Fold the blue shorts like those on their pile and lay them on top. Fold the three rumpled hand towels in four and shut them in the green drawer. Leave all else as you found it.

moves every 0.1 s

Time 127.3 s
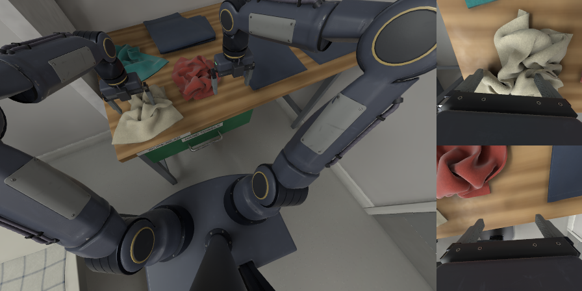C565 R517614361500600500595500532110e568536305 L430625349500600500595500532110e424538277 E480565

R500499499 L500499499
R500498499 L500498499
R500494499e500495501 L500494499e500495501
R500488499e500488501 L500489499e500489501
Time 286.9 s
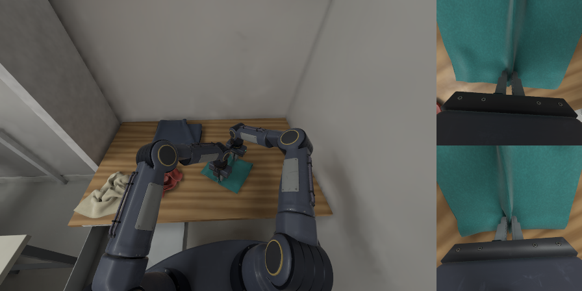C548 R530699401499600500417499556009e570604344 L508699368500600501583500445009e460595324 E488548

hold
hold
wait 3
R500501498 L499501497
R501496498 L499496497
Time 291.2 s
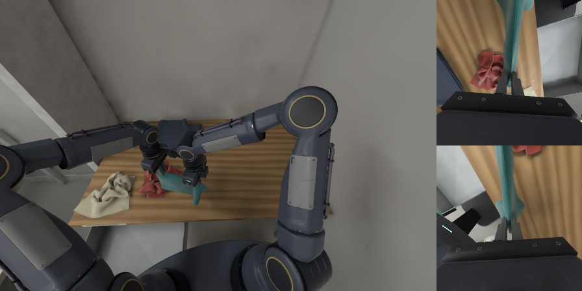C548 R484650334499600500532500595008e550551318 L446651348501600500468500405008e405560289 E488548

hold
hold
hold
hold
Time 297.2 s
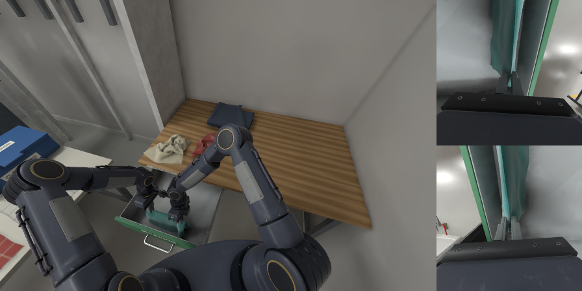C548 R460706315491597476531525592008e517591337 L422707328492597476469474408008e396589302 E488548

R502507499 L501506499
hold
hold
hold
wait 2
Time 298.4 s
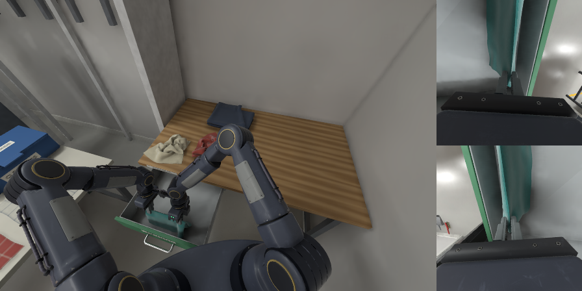C548 R460705314491596474531528591008e519592338 L422705327491596473469472409008e396589303 E488548

R501487497490500503500 L500487497490500504500
R502492500487500504500 L500491499487500505500
R503499504487500504500 L502498504487500504500
R504504507489500504500 L503503508489500504500
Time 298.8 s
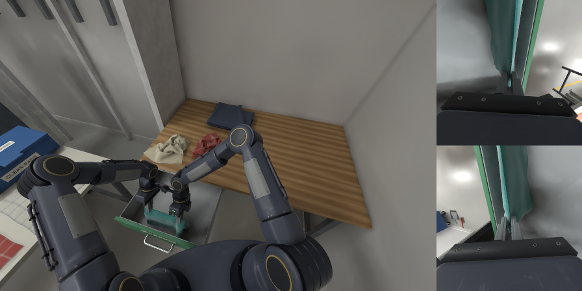C548 R460701314486590459529543586008e528598343 L421702327487590459471457415008e400591307 E488548

R505506510492500503500 L504506511492500503500
R506505513495500501500 L505505513495500502500
R506505513497500501500 L504505514
R505505514498500501500 L504504514499500501500
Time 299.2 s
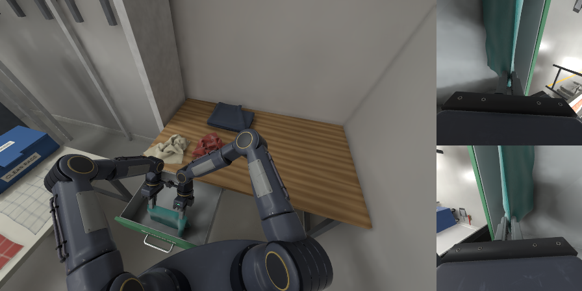C548 R462704320483586452528550582008e534606345 L423704333484586452473449418007e406598313 E488548

R506505513 L505504514498500501500
R506505514498500500500 L505504514
R506505514500500500500e506511502 L504505513500501501500
R506506514502500499500 L504506514502501500500
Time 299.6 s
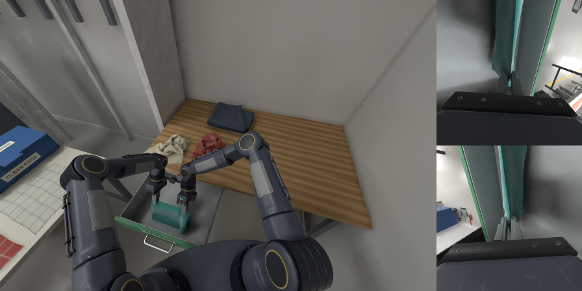C548 R464706326483586451527552581008e536609346 L425707339484585450473448419007e410603316 E488548

R507507513503499499500 L504507514503500499500
R506508513503499499500 L505507513504500499500
R505507511503500499500 L504506511504500500500
R504505507 L503504508503500500500
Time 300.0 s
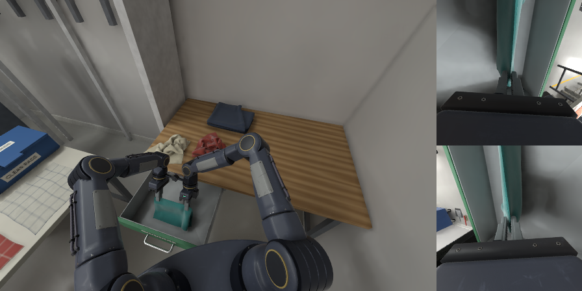C548 R466709331484588455528548583008e536611346 L427710344485588454472452417007e412606318 E488548

R503502504501500499500 L501502504e499507500
R502501501501500499500
hold
hold
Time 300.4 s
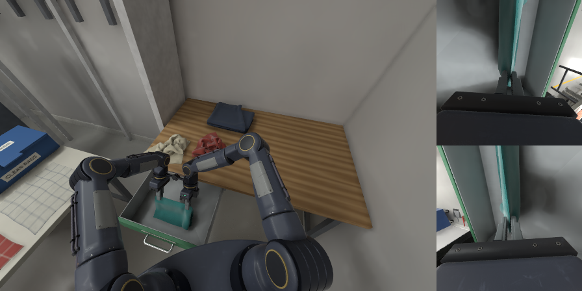C548 R466710332485588456528547584008e536610346 L428710346485588455472453416007e411607318 E488548

hold
hold
R502501502502500499500 L501500502502500500500
R503503506503500499500 L502502506504500499500
R505505510505500498500 L503505510506500499500
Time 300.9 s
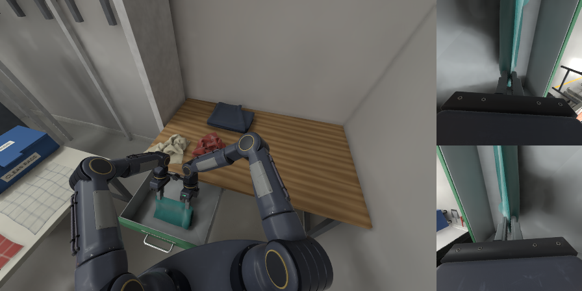C548 R466710333485589457528545585008e536610346 L428711346486589457472454416007e411607317 E488548

R506507512507500497500 L504508512507500498500
R506509512509500497500 L504509513509500498500
R505511512509500497500 L504510513510500497500
R505512511509500497500 L504512512510500497500
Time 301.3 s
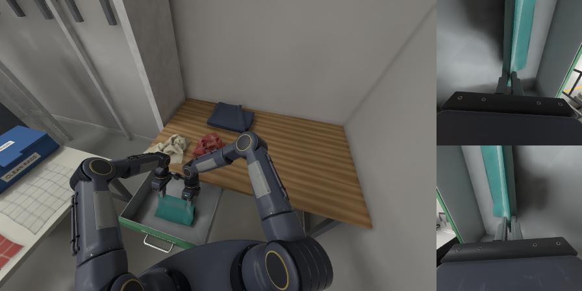C548 R468714339489594467530535589008e533608345 L430715352489594467470465411007e411608317 E488548

R505513510509500497500 L503513510509500497500
R504514508509499497500 L502513509509500498500
R504514507509499497500 L503514508509500498500
R504514507509500497500 L503514507509500498500
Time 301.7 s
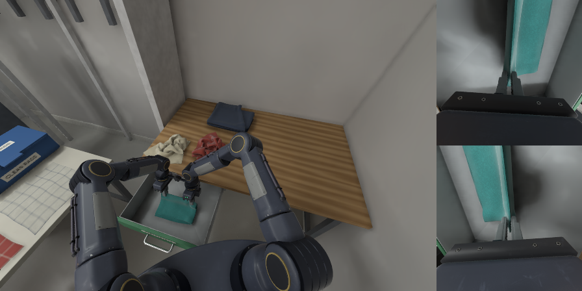C548 R470720343492597479531523592008e528607344 L431721356493597478469477408007e410610317 E488548

R504515506508500497500 L502514506508500497500
R503515505507500498500 L501514506508500498500
R503514505507500498500 L501514505507500498500
R503512503506500498500 L501512503506500498500
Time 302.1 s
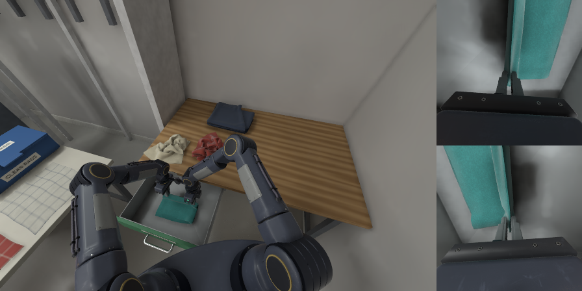C548 R471725345495599487531514594008e523608343 L432726359496599487469486406007e408613316 E488548

R502508501504500498500 L500508502504500499500
R501504500 L500504500503500500500
R502502499
R502501499
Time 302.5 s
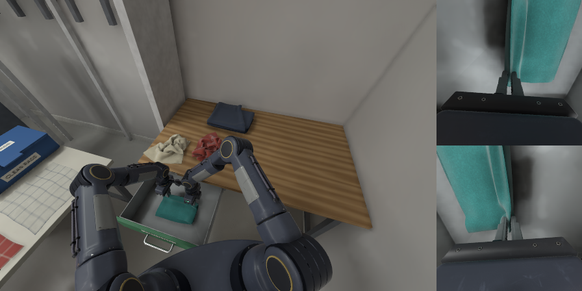C548 R471728346497600491532509594007e521609342 L432729359497600491469491406007e408614316 E488548

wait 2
L500499500
R502500499501500499513 L500499500501500500513
R502500500502500499500 L500499501
R502500500502500499526 L500499501502500499526
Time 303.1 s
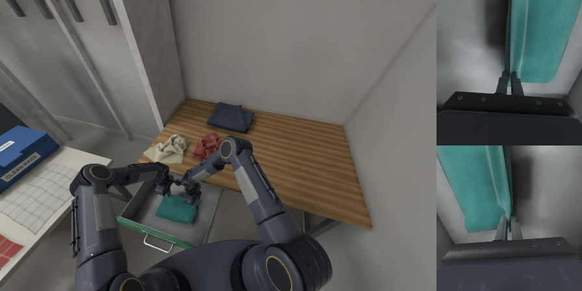C548 R471728347497600492532508594007e520608342 L432729360497600492469491405007e408614316 E488548

R502500500
R501499500502500500533 L501499500502500500530
R500498501502500500500 L502498500502500500500
R500496501502500499507 L502497501502500499504
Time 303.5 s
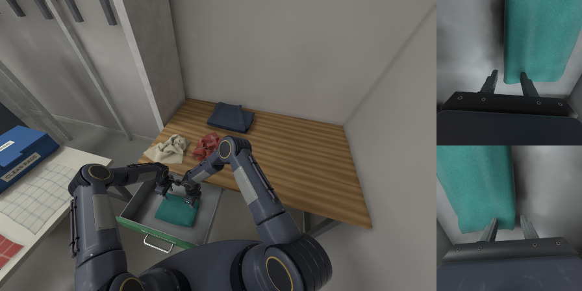C548 R471728347498600494532506595048e519607341 L432729360498600494468494405047e407613316 E488548

R501490500502500499500 L501490500502500499500
R501482499503500499500 L501482499503500499500
R501476499503500500500e502480498 L501476499
R500474499502499500500e504480498 L500474499502500499500e492482493
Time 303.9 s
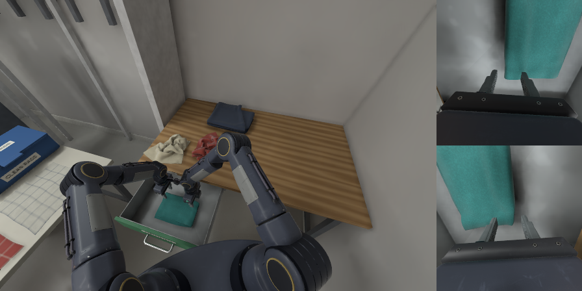C548 R471722347499600498532502595051e518601340 L432723360499600497468497405050e405608314 E488548

R500473499502500499500e504480497 L501473499502500499500e491482492
R500475497e503480496 L500475497
R500479498501500500500 L501479498501500500500
R500485498 L501485499
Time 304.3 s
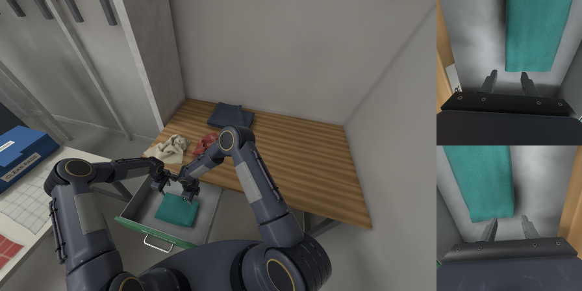C548 R471712347500600500532500595051e520592339 L432713360500600500468500405050e403600311 E488548

R500492499 L501491499
hold
hold
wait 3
L502499499
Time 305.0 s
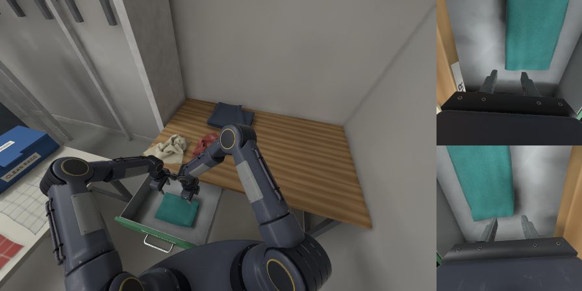C548 R471710347500600500532500595051e520591338 L432711360500600500468500405050e402599311 E488548

hold
hold
hold
R502491499500498500503 L500491500500499500503
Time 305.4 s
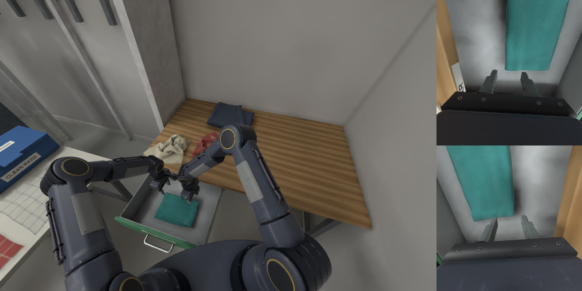C548 R471710347500600500531500595051e520591338 L433711360500600500469500405050e403598311 E488548

R503481499500495500496 L500481501500497500496
R504469499501491500500 L500470502501495500500
R505463498500489500491 L500463502500493500494
R505459498500488500500 L499459502500493500500
